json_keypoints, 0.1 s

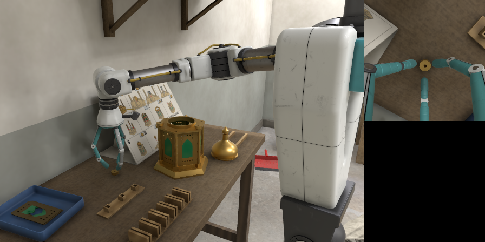R 654 -60 38, 0 0 -100, -29 96 0, 35, tips 0 -24 199, 21 12 200, -20 12 199. Base. Camera -82 499 511, 59 -74 -33, -79 -62 -1
{"arm": {"points": [653.7, -60.1, 158.1, 661.8, -86.2, 38.1, 646.0, -33.9, 38.1], "thumb": [0.0, -23.9, 199.3], "index": [20.5, 11.5, 199.7], "middle": [-20.5, 11.9, 199.4]}, "base": [0.0, 0.0, 0.000]}

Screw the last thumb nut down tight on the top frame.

{"arm": {"points": [653.0, -57.9, 139.7, 661.2, -84.1, 19.7, 645.3, -31.6, 19.7], "thumb": [0.0, -24.1, 199.6], "index": [20.9, 11.6, 199.8], "middle": [-20.4, 12.6, 199.3]}, "base": [-0.1, 0.0, 0.000]}
